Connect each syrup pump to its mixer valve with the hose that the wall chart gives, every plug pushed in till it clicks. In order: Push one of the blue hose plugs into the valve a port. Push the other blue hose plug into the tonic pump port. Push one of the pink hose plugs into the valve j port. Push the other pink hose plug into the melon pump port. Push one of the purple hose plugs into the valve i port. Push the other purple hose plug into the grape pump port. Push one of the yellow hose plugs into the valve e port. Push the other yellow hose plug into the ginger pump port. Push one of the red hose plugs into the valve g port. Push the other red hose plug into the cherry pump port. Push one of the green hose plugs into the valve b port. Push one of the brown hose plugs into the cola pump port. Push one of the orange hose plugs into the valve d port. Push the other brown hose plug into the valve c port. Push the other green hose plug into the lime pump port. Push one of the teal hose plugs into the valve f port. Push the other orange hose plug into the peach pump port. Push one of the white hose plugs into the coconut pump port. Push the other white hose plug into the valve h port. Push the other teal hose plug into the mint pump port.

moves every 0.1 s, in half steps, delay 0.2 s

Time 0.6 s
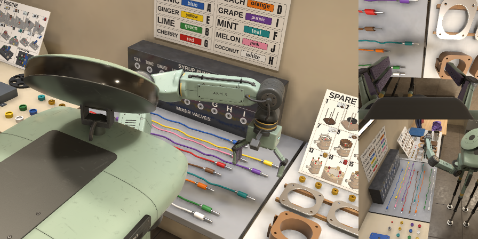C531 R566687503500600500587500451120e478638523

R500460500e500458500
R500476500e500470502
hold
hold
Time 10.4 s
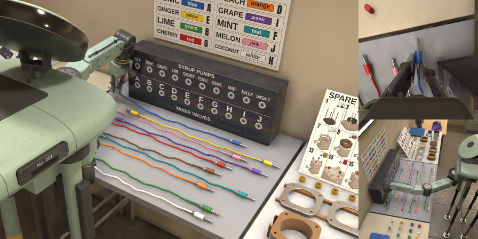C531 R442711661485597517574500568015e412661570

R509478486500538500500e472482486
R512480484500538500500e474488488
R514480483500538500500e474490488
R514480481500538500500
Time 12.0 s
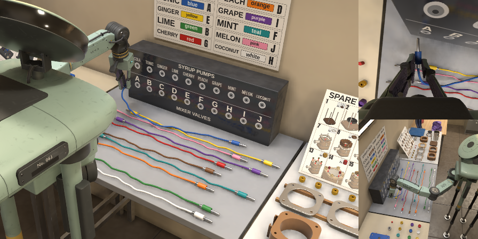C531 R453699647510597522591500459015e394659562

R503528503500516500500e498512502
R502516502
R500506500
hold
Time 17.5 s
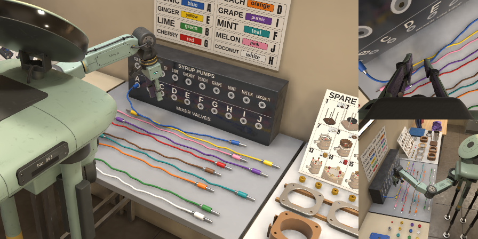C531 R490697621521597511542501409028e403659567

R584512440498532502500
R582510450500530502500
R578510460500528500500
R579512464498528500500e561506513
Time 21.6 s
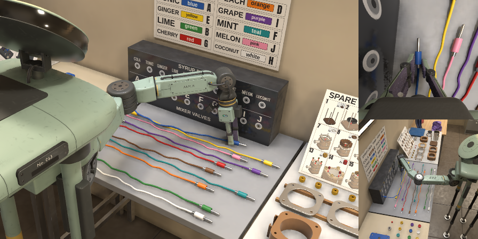C531 R558721587520598493464500407015e459672571

R473430511500480500500
R444434521498470500500
R422448530498466500500e422472510
R409460534500464500500e412472508
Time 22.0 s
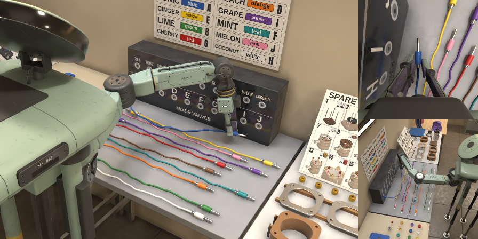C531 R552708590521598495478500402015e453665571

R405468535500464500500e409474503
R405470535498466500500
R404468537498466500500
R402466538500466502500e421480489
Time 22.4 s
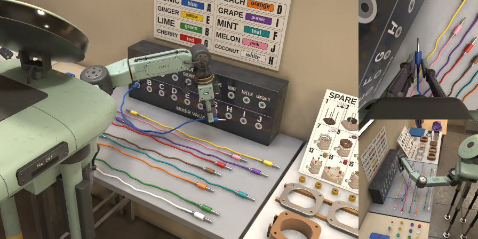C531 R532700597523597501505500400015e433660572

R406466539500466502500e430476485
R407468541500466502500e430478481
R412470549500466500500e441480481
R413468555500464500500e449482481
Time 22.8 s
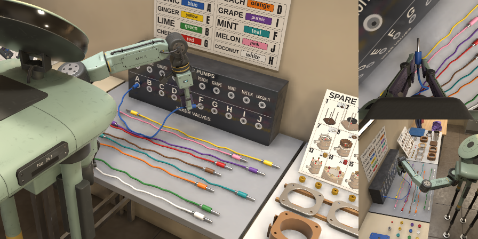C531 R511692606522597507531500405015e416656569

R416466560500464500500e461484483
R419468564500466500500e470484485
R421468565500466500500e476482487
R421468565500466500500e482482488
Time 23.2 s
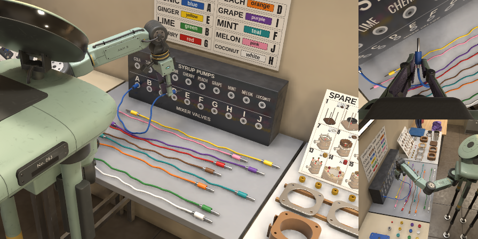C531 R492685619520597512555500417015e407652566

R419468564502466500500e488482489
R421472563502466500500e492484490
R432482559502466500500
R444498551502468502500
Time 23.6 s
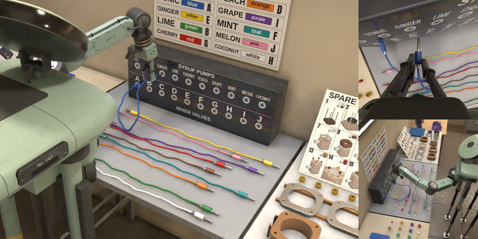C531 R475678633516597517575499434015e404648563

R469518530502478502500
R491528512502490500500
R502520502
hold
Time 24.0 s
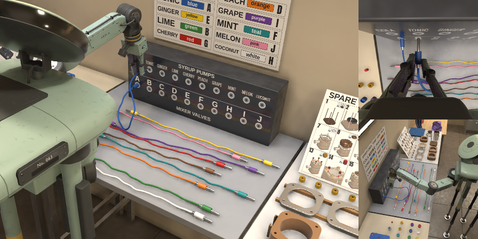C531 R467681641512597520585500447015e403650563

hold
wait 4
R502502502
R503502505
R507504508
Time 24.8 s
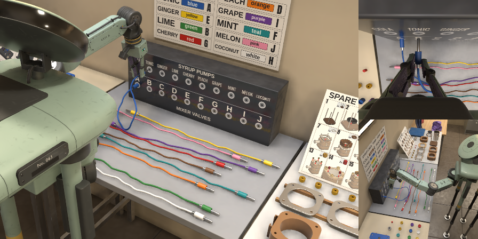C531 R467682641512597520585500448015e403650564

R506504509
R506502509
R507500508
R506498509
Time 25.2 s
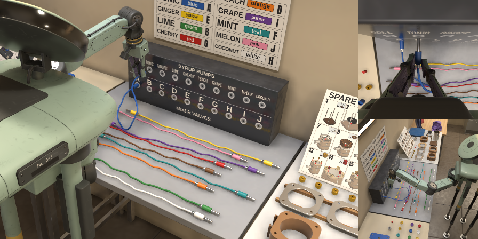C531 R468682643512597520585500448015e405651565

R508500512
R508502512
R506502509
R506500509e512494503
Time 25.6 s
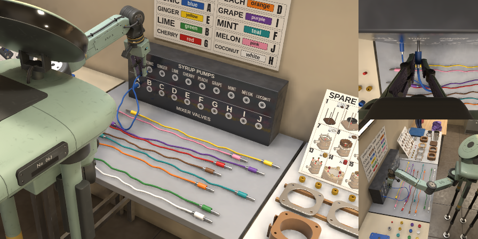C531 R470682645512597520585500448015e408651566

R508502512
R509502514
R511502515
R511502515
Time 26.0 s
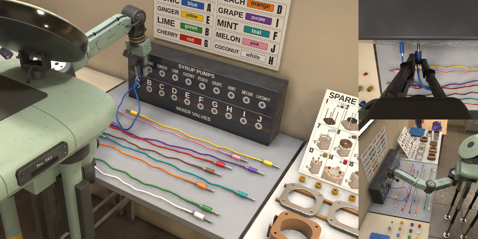C531 R471682646512597520585500448015e411650566

R511502517
R512502519
R514504521
R514504521
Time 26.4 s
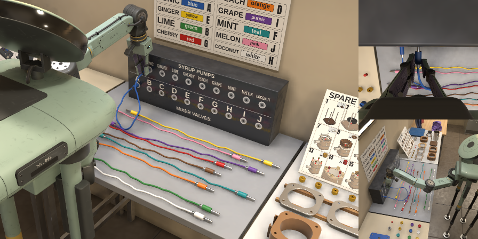C531 R471682647511598519585500448015e414650567

R513504517
hold
R508504512
hold
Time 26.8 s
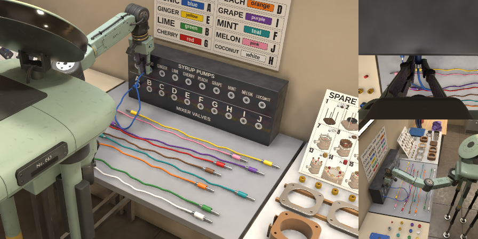C531 R473682649511598519585500448015e416650568

hold
R505504505
R500504500505500497515
R500504500502500498513
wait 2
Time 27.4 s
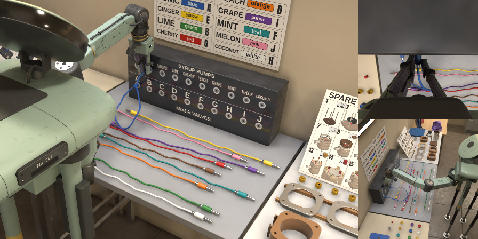C531 R473682649512597520585500448019e415651568

R498494498
R499474496500504500500
R502452490500508500500
R518450471500520500500e504474491
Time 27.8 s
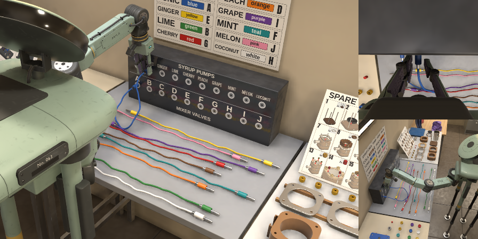C531 R472681649512597520585500447028e415650567

R537464453500530500500e494478489
R553492436500534500500e487494495
R567514428498534500500e486508499
R572526423498536500500e491514504
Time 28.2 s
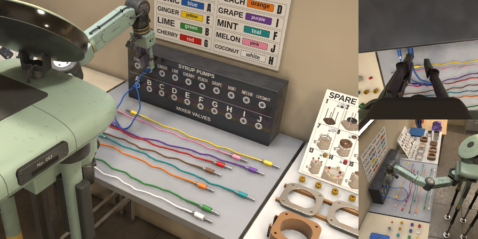C531 R478672641516597518575500434028e414646565

R571528425498536500500e499516506
R571530425498534500500e507516508
R574532424498534500500e512520511
R571532425498534500500e516518512
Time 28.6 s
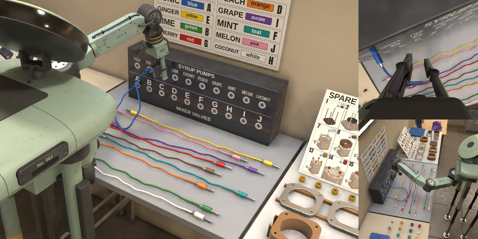C531 R494678624519597513554500416028e413649566

R571532425498536500500e522516511
R571532427500536500500e530516513
R570530431500534500500e534516511
R567528435498532500500e540518513
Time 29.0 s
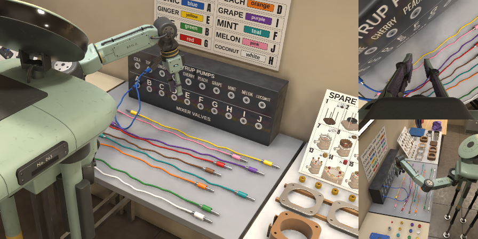C531 R509685608522597507531500405028e418652569

R564526442498530500500e543516511
R562526448500528500500e543514509
R563528446500528500500e547514508
R563528446500528500500e550514507
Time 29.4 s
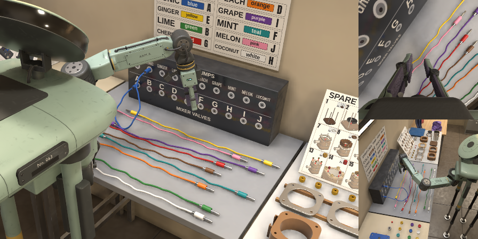C531 R524691594522597502507500400028e427656571

R562526448500528500500e550516505
R562524448500530500500e559514502
R564526448500528500500e559516500
R565526446500528500500e558516498
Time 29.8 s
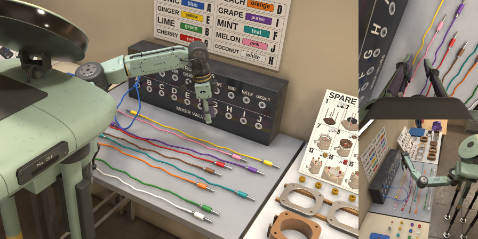C531 R538697582522598497485500401028e439659572

R563526446500528500500e562512495
R560526447500528500500e561514493
R557524453500524500500e559514490
R545518463500518500500e545512491
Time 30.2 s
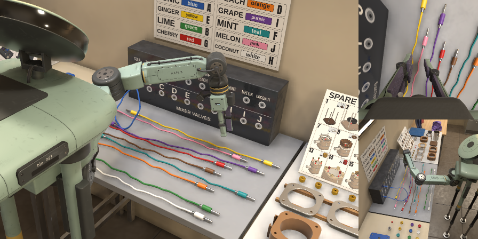C531 R552703570520598492464500407028e453662571

R530510476500512498500e528506494
R513504488500508498500
R503502497
hold
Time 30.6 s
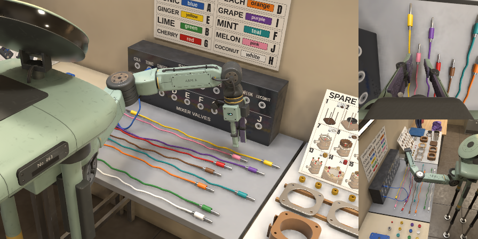C531 R560706563519598490452500412028e460664569

hold
hold
R491518506498504500500
R483538513498508500500
R485546511500506500500
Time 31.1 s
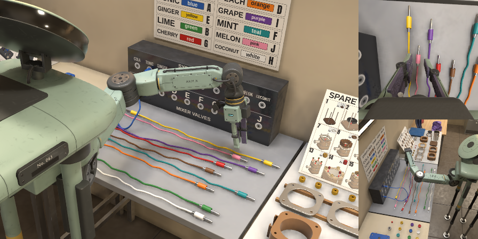C531 R560707563519598489451500413028e459665570

R493542505500504500500
R496536499e497514503
R498530502e493508503
R500522502
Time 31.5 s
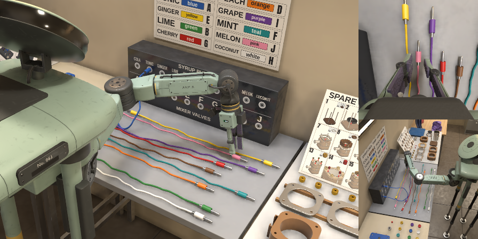C531 R558716565518598488447499415028e457670571

R500516500
R500510500
R500502500
R500500500500500500472
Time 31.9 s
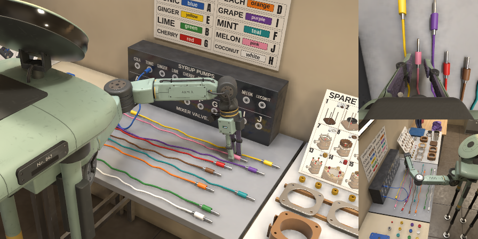C531 R557721565518598488447499415028e456672572

hold
hold
hold
hold
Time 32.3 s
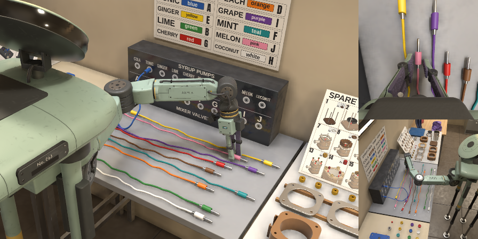C531 R557721565518598488447499415016e456672572

hold
R500500500
hold
hold
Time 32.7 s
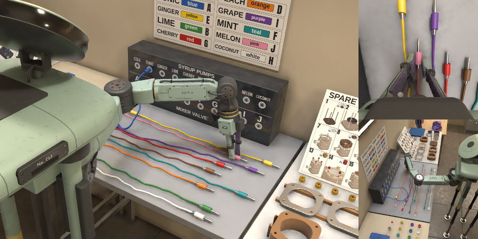C531 R557721565518598488447499415015e456672572

hold
R509478488
R520456472500498500500
R535448452502494500500
R548450437500492500500e552466478
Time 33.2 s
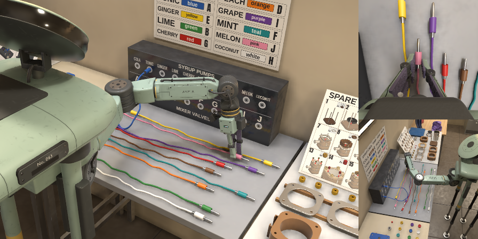C531 R559716562518598488448499415015e459669571

R557462424500488500500e557466473
R558476418500484500500e562474470
R561480415500484500500e562480466
R563478417500484498500e568480461
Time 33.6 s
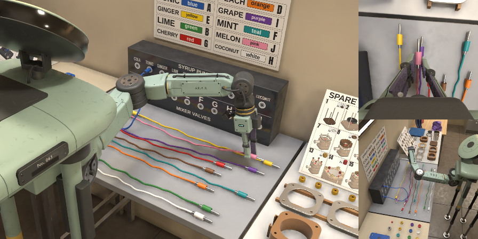C531 R571708546519598490456499410015e471663565

R563478417500482498500e566480457
R561478415500482500500e566480451
R556480420500484500500e562482448
R552482427500482498500e554484450
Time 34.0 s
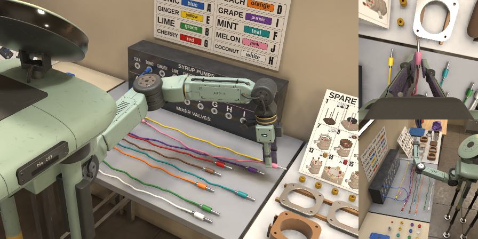C531 R585703528520598493468500405015e486658555

R531484468500474498500
R505488515500466498500
R488490548498464498500
R479494561498464498500
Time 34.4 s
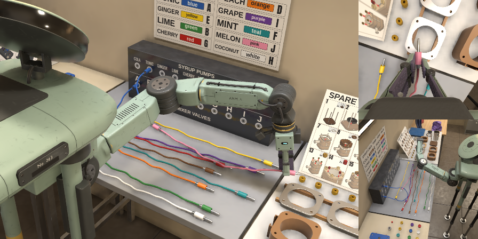C531 R591699521522598497487500401015e493655548

R476496566500464500500e466488523
R475496568500464500500e467484520
R475494568500464500500
R475494568500464500500
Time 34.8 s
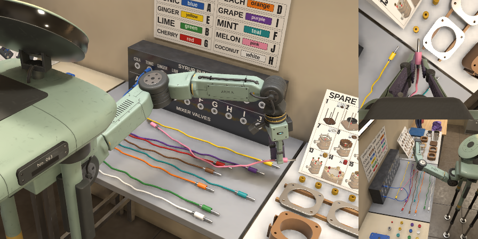C531 R587698535523597503515499401015e486653554

R475494568502464500500
R476496566502464500500
R477496567500464500500e478490509
R477496569500464500500e476490509
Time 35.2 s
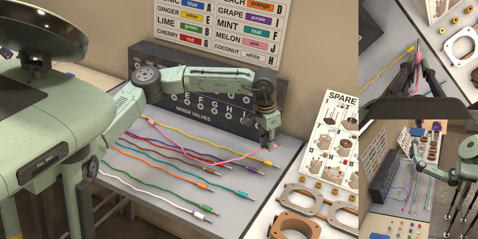C531 R581697550521597509541500409015e480652557

R475496568502464500500e480490508
R476496566502464500500e482492506
R479496561500464498500e487494505
R479502559500464498500e489498506
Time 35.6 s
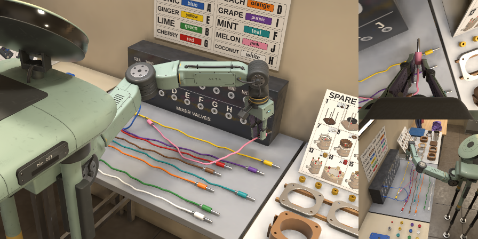C531 R576696565518597515564500424015e476650559

R484518548502464500500e495504503
R491532533502468500500e503510503
R498538520502478500500e503514503
R500532508500490500500e503512503
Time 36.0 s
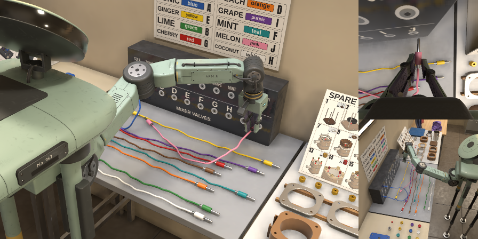C531 R573700575514597520583500444015e474650560

R500518502500496500500
hold
hold
hold
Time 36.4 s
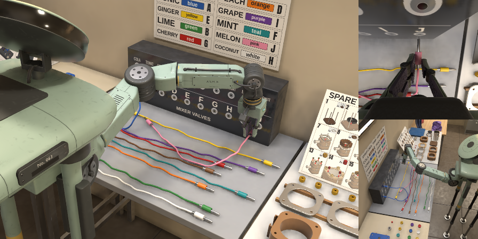C531 R573704576513597521585500448015e475652560

hold
R502500500
R505502503
R509504506
R509502508
R506500509
R504500511
